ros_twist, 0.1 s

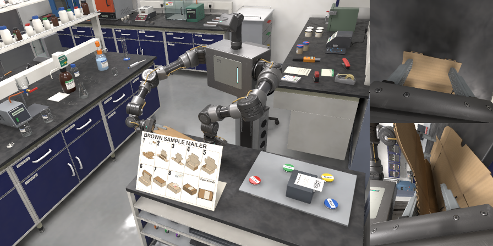R 547 -151 963, -44 86 -25, 51 1 -86, 42. L 483 177 905, 0 0 -100, 100 1 0, 80. Base. Camera 1415 1117 1995, -53 -65 -54, -73 68 -9

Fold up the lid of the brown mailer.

right_twist: {linear: {x: -0.039, y: 0.006, z: 0.057}, angular: {x: 0.00, y: -0.46, z: 0.08}}
right_gripper: {position: 0.051}
left_twist: {linear: {x: 0.000, y: 0.000, z: 0.000}, angular: {x: 0.00, y: 0.00, z: 0.00}}
left_gripper: {position: 0.080}
cmd_vel: {linear: {x: 0.000, y: 0.000}, angular: {z: 0.00}}
